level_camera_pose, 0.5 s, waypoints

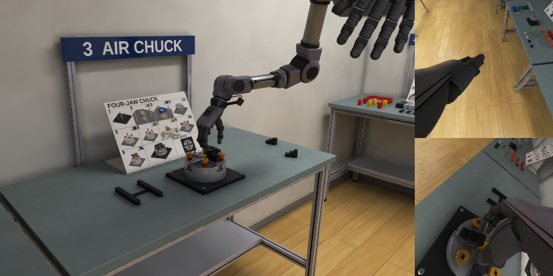R 24 413 1248, 13 99 11, -76 17 -63, 47, tips 15 18 124, 24 83 125, 5 76 125, -11 40 66, -27 37 59. L 247 7 604, -16 87 47, 48 -35 80, 29, tips 55 -104 74, 30 -143 97, 5 -154 102, -20 -144 98, -44 -120 89. Base. Camera 1410, 0 30 95, 100 -1 0
R506603562513599511424517437047t500500500i500500500m500500500r500500500l500500500 L562502401484587547548465580029t500500500i500500500m500500500r500500500l500500500 B500500500

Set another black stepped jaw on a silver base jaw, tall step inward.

R530607579513599504401514498043t500499500i499494500l500501500 L562502401484586548548464580028i500500501l500497496 B500499500
